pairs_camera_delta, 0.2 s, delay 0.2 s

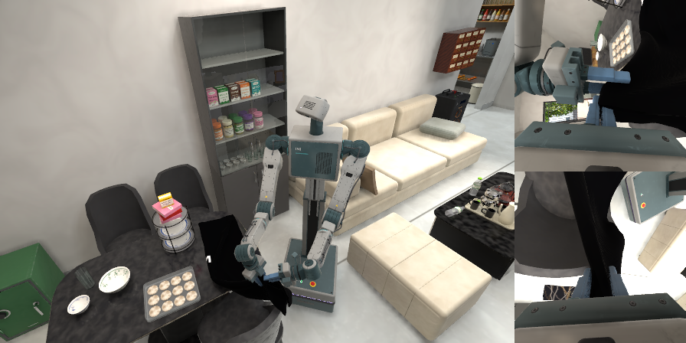R 24 514 1233, 38 78 50, 58 -62 53, 30. L 44 488 1183, -93 29 24, 38 78 50, 3. Camera 2162, -8 -83 -55

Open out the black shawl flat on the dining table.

R: position x=+0 y=+0 z=+1 rotation rx=+0.1 ry=+0.0 rz=+0.0 grip=-15 | L: position x=+0 y=+0 z=+0 rotation rx=-0.2 ry=+0.1 rz=+0.0 grip=-3
